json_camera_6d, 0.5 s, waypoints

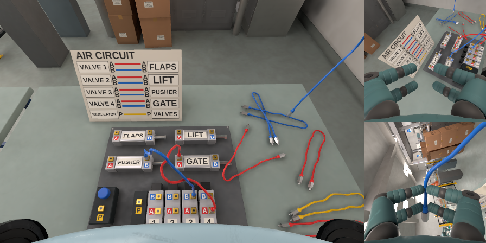R 417 -282 330, -54 -71 46, -17 63 76, 1, tips 19 -8 110, 19 9 109, -19 11 109, -19 -11 109. L -381 -90 341, 60 -2 80, 50 79 -35, 26, tips 19 21 109, 19 -21 109, -19 -21 109, -19 21 109. Base. Head 0 57. Camera 1479, 0 -54 -84
{"right": {"position": [0.417, -0.282, 0.330], "rotation": [0.824, -0.331, 0.460, -0.173, 0.626, 0.760], "gripper": 0.001, "thumb": [0.019, -0.008, 0.110], "index": [0.019, 0.009, 0.109], "middle": [-0.019, 0.011, 0.109], "ring": [-0.019, -0.011, 0.109]}, "left": {"position": [-0.381, -0.090, 0.341], "rotation": [0.627, -0.612, -0.482, 0.500, 0.791, -0.354], "gripper": 0.026, "thumb": [0.019, 0.021, 0.109], "index": [0.019, -0.021, 0.109], "middle": [-0.019, -0.021, 0.109], "ring": [-0.019, 0.021, 0.109]}, "base": [0.000, 0.000, 0.000], "head": [0.000, 0.997]}

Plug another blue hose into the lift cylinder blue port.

{"right": {"position": [0.418, -0.282, 0.330], "rotation": [0.824, -0.332, 0.460, -0.172, 0.626, 0.760], "gripper": 0.000, "thumb": [0.019, 0.002, 0.101], "index": [0.019, -0.006, 0.097], "middle": [-0.019, -0.004, 0.098], "ring": [-0.019, 0.003, 0.098]}, "left": {"position": [-0.381, -0.090, 0.341], "rotation": [0.627, -0.611, -0.483, 0.500, 0.791, -0.353], "gripper": 0.026, "thumb": [0.019, 0.021, 0.109], "index": [0.019, -0.022, 0.109], "middle": [-0.019, -0.022, 0.109], "ring": [-0.019, 0.022, 0.109]}, "base": [0.000, 0.000, 0.000], "head": [-0.002, 0.996]}
